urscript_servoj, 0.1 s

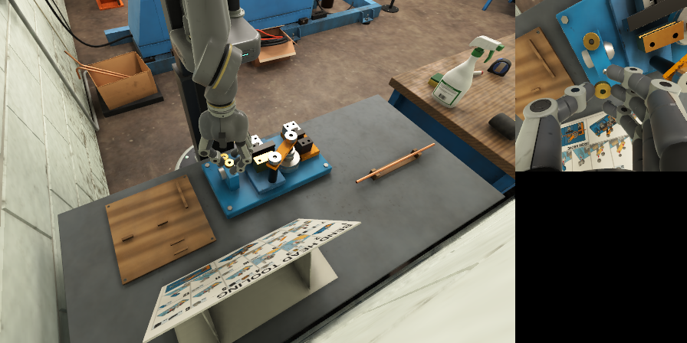R joints 20 25 4 110 -16 52 -93, 545 -141 177, 1 0 -100, 43 90 1, 22, tips 0 -21 176, 30 15 177, 0 24 179, -30 14 176. Torso joints 840. Base. Camera 967 -287 729, -51 29 -81, 47 88 2
servoj([0.3476, 0.4286, 0.0735, 1.9235, -0.2782, 0.9139, -1.6222])
rq_move(218)
set_thumb([0.000, -0.021, 0.176])
set_index([0.030, 0.015, 0.177])
set_middle([0.000, 0.024, 0.179])
set_ring([-0.030, 0.014, 0.176])
set_torso([0.840])
set_base([0.000, 0.000, 0.0000])

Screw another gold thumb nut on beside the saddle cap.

servoj([0.3549, 0.4523, 0.1061, 1.9385, -0.2919, 0.8817, -1.7140])
rq_move(244)
set_thumb([0.000, -0.016, 0.174])
set_index([0.030, 0.016, 0.177])
set_middle([0.000, 0.015, 0.176])
set_base([0.000, 0.000, 0.0003])
